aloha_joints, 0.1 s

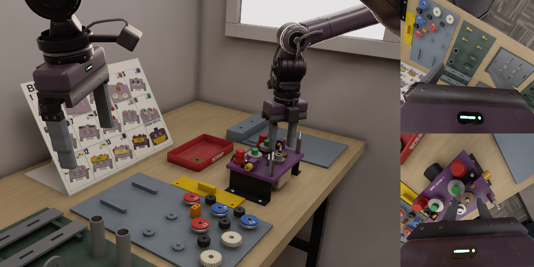R joints 89 59 -109 95 -70 -2 -20, 472 -327 100, 0 0 -100, -57 -82 0, 45. L joints 131 43 -136 90 -71 36 152, 524 286 304, -4 -14 -99, -36 93 -11, 110. Torso joints 851. Base. Camera 85 652 541, 51 -77 -38, -82 -57 3
[2.294, 0.752, -2.378, 1.571, -1.234, 0.634, 2.653, 1.00, 1.556, 1.026, -1.909, 1.653, -1.220, -0.039, -0.348, 0.41, 0.851, 0.000, 0.000, 0.000]

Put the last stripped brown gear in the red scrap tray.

[2.294, 0.752, -2.378, 1.571, -1.234, 0.634, 2.653, 1.00, 1.548, 1.024, -1.911, 1.647, -1.211, -0.042, -0.352, 0.41, 0.851, 0.000, 0.000, 0.000]
